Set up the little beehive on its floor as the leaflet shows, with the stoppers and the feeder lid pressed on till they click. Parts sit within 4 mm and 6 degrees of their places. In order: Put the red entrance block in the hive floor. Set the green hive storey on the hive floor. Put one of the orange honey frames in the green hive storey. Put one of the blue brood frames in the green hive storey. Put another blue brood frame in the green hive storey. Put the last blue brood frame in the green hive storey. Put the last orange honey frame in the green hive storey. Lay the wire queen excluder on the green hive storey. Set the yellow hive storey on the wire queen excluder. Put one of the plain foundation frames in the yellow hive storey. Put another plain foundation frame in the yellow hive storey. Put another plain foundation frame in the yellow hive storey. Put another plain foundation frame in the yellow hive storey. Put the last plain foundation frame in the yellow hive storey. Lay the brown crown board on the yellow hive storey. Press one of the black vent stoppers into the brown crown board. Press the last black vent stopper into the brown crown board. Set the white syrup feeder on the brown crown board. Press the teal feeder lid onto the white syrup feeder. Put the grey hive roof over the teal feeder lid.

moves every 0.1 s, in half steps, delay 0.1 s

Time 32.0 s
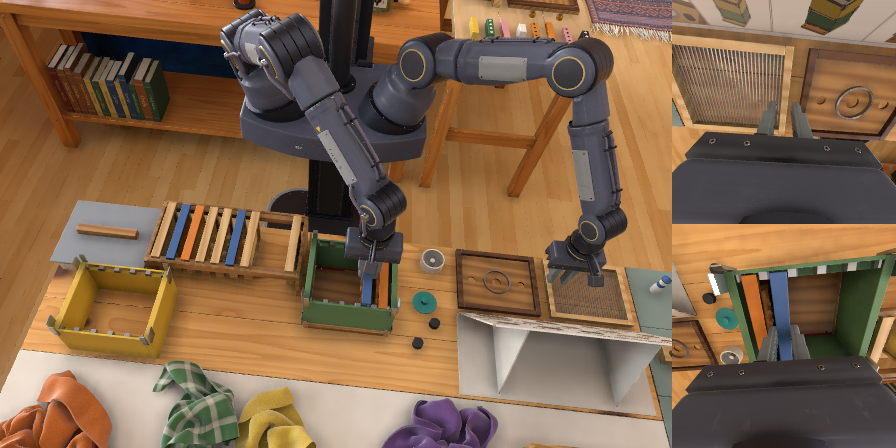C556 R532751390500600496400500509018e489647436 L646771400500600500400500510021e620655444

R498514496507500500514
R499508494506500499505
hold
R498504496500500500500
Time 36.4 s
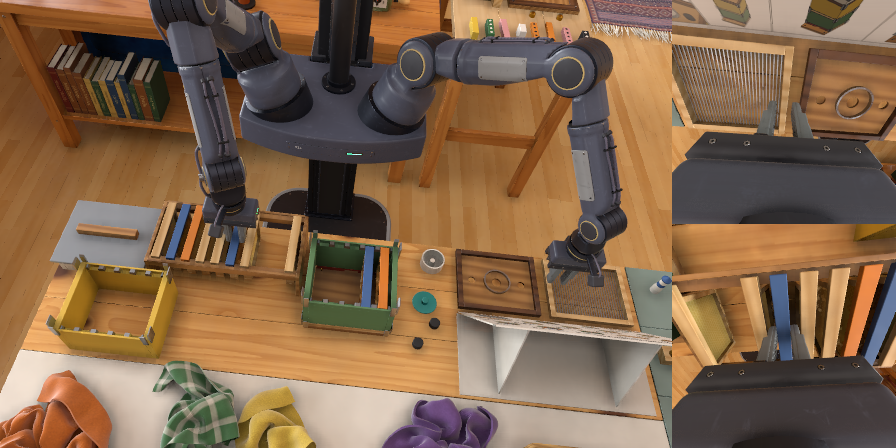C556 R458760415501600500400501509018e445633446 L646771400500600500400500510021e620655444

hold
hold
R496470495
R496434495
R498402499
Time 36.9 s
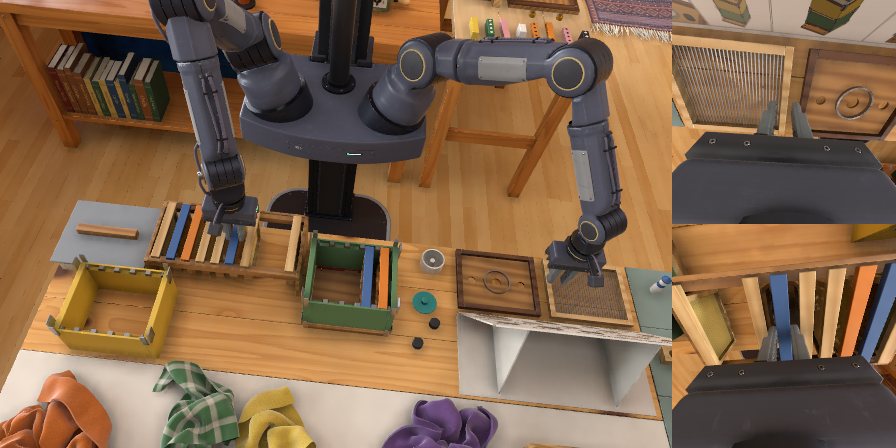C556 R458756415501600500400501509018e444632447 L646771400500600500400500510021e620655444

R504394505
R517392496
R532394483
R556410469e508478543 L499502497
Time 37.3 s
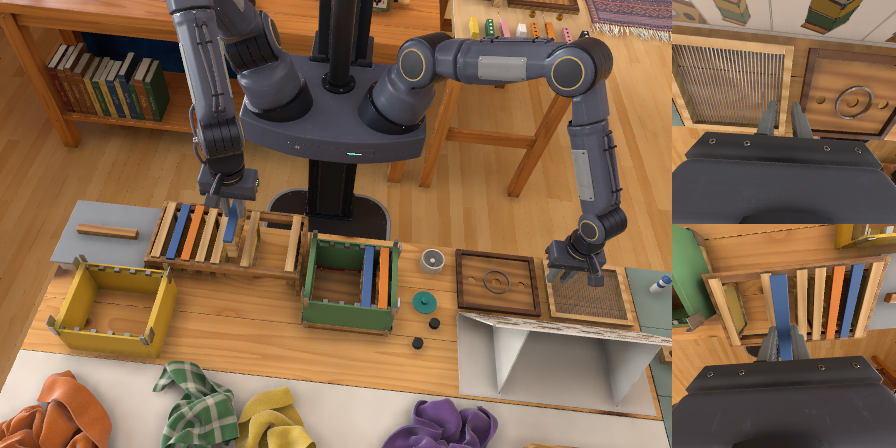C556 R460734415501600500400501509018e442621463 L646771400500600500400500510021e620655444

R576428459
R596450455
R608470453
R616484453
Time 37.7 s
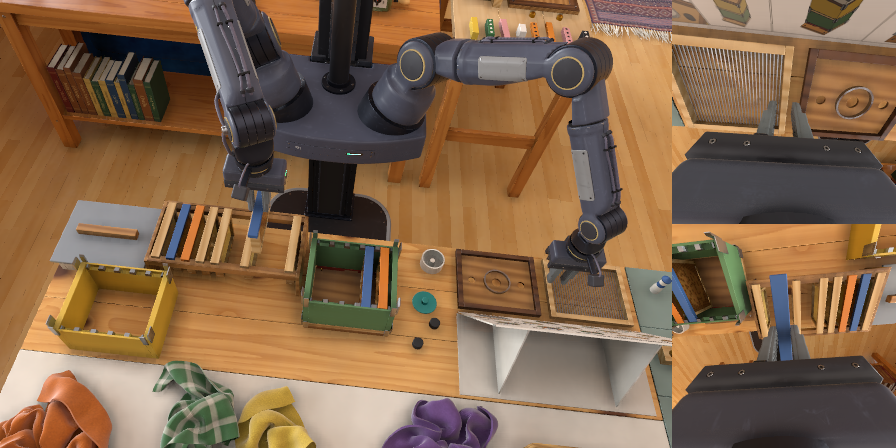C556 R477720408500600500400500509018e447619465 L646771400500600500400500510021e620655444

R617488451
R618490450
R612496451
R605514455
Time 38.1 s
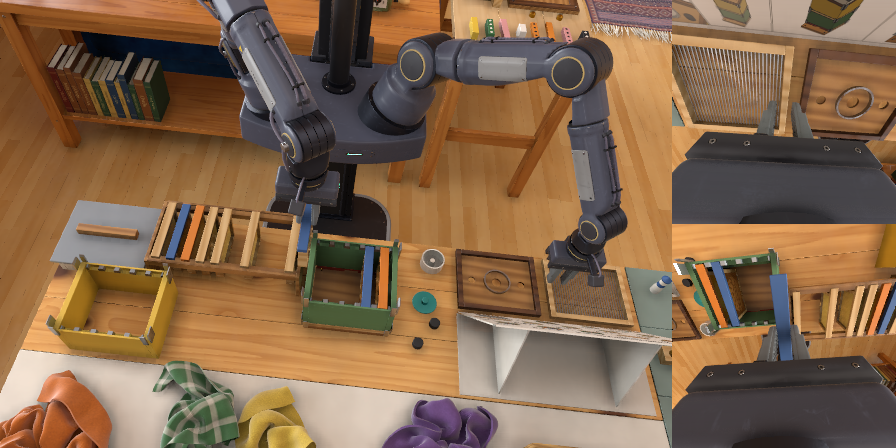C556 R501717398500600500400500509018e460624455 L647771400500600500400500510021e620655444

R601536458
R581564462
R558586468
R533604478
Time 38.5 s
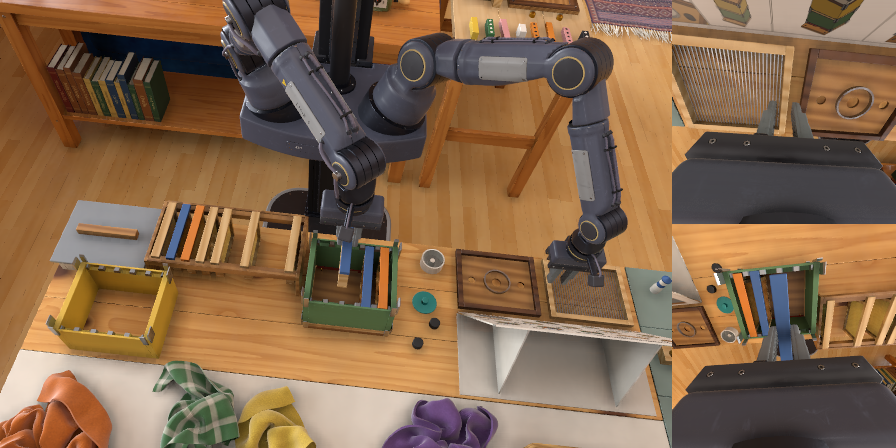C556 R522728390500600501400500509018e477636442 L647771400500600500400500510021e620655444

R514612485
R502598494
R497572498
R497540501
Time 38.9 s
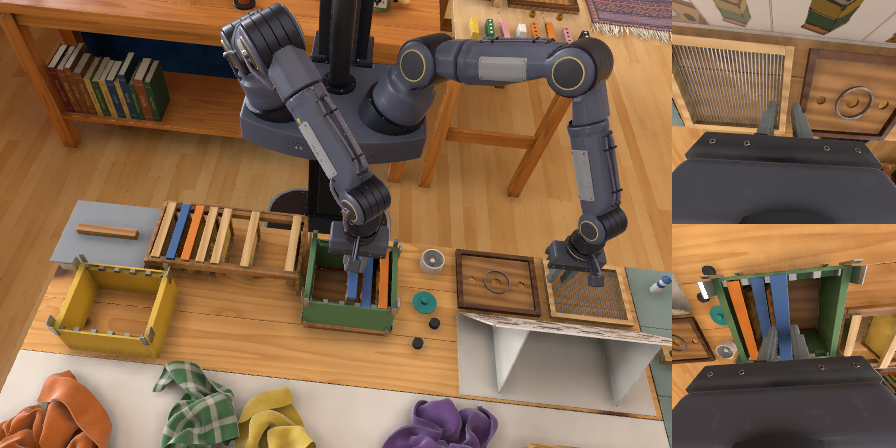C556 R524745389501600500400500509018e481643437 L647771400500600500400500510021e620655444

hold
hold
hold
R496508495496500502500
R496514495493500503500
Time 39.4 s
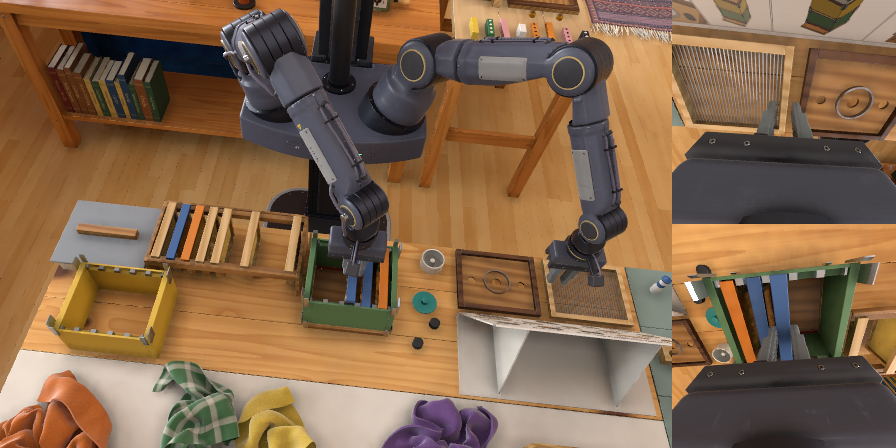C556 R524748389501600500400501509018e482645436 L647771400500600500400500510021e620655444

R497516498494500501500
R498514499496500500500
R498508503
R498506506
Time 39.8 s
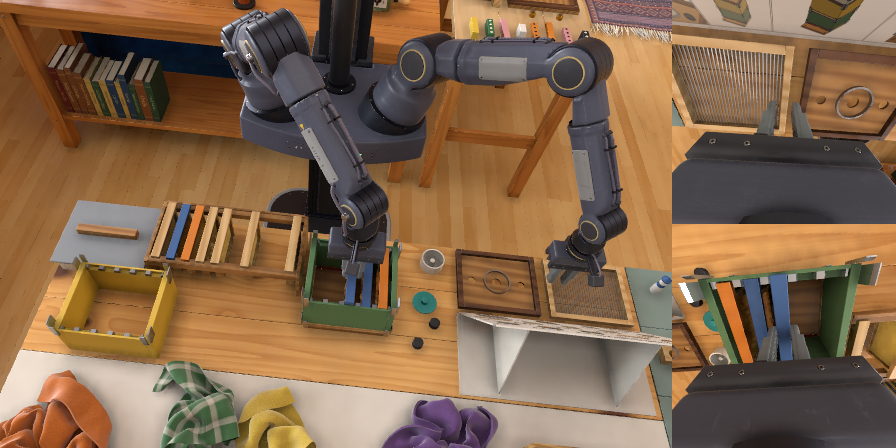C556 R524751389499600496400500509018e484645436 L647771400500600500400500510021e620655444

R498506506503500499500
R499510502504500500500
R499516502507500500500
R500518500507500500514
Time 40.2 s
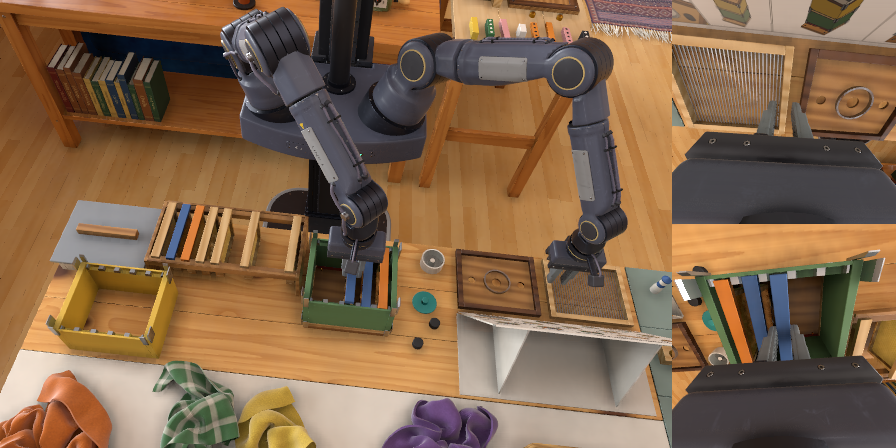C556 R524751390500600497400500509018e484645436 L647771400500600500400500510021e620655444

R498514499506498499505
hold
R498504499500500500500
hold
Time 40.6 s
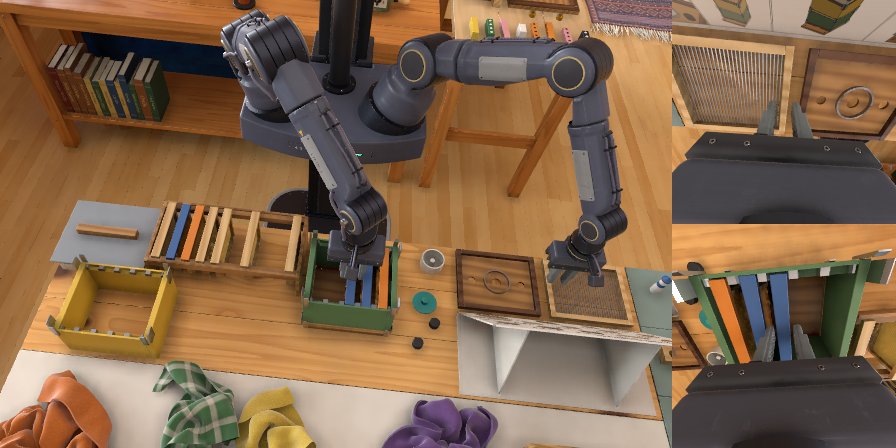C556 R524753390500600500400500508032e483647435 L647771400500600500400500510021e620655444

hold
hold
hold
R490478501
R478454505
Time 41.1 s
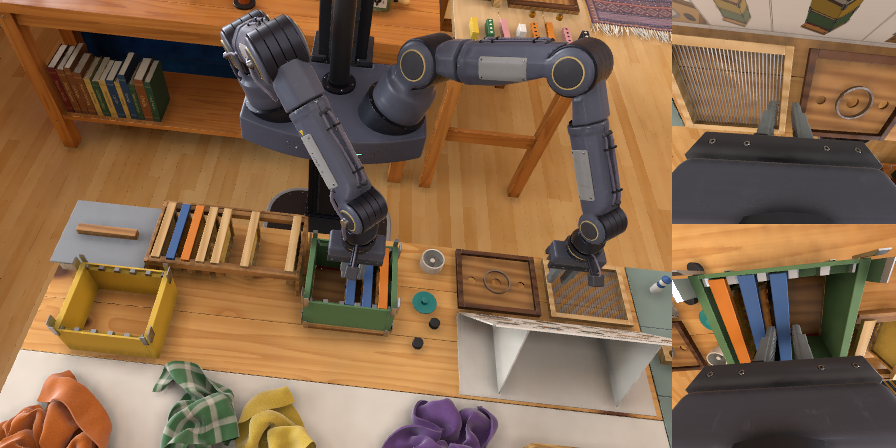C556 R524753390500600500400500509023e484647435 L647771400500600500400500510021e620655444

R449448513
R423462520
R401480524
R395496527e427456532
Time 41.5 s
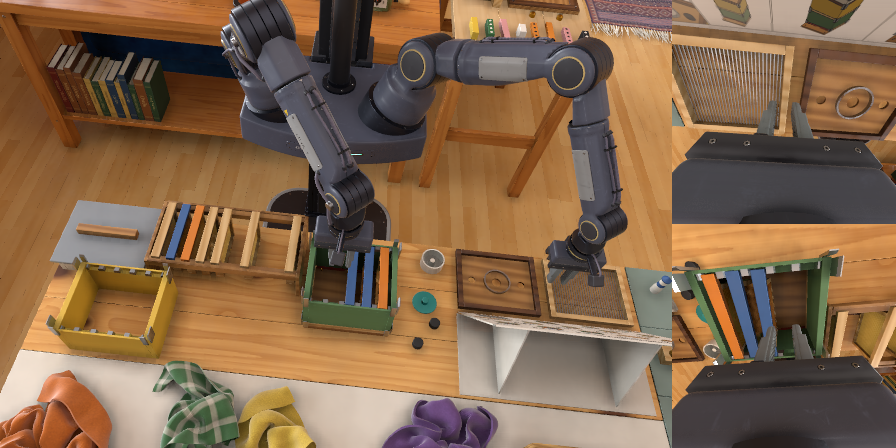C556 R514744393500600499400500509023e476638439 L647771400500600500400500510021e620655444

R392504531
R394504532
R395504530
R393504526
